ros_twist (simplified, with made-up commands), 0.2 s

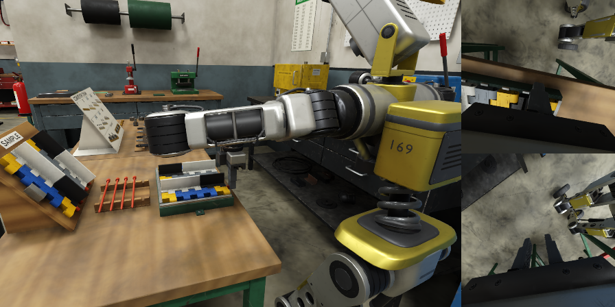R 291 -216 153, 0 0 -100, -91 41 0, 28. L 297 285 43, 0 -1 -100, -99 14 0, 0. Base. Camera -355 612 412, 85 -41 -34, -43 -90 2

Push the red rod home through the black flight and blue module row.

right_twist: {linear: {x: 0.000, y: 0.000, z: 0.000}, angular: {x: 0.00, y: 0.00, z: 0.00}}
right_gripper: {position: 0.028}
left_twist: {linear: {x: -0.005, y: -0.024, z: 0.005}, angular: {x: -0.06, y: 0.05, z: 0.00}}
left_gripper: {position: 0.001}
cmd_vel: {linear: {x: 0.000, y: 0.000}, angular: {z: 0.00}}
